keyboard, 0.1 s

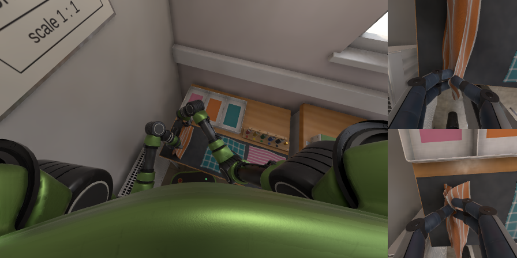R -60 779 385, 0 100 0, 95 0 -30, 0, tips 0 -6 143, 12 7 145, -12 7 144. L -113 776 223, 0 100 0, 95 0 -32, 0, tips 0 5 142, 12 -7 145, -12 -7 145. Base. Head -3 66. Camera 877, 0 91 41, 100 0 0

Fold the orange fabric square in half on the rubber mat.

R> a3 r5 w1 e1 L> a4 r5 w1
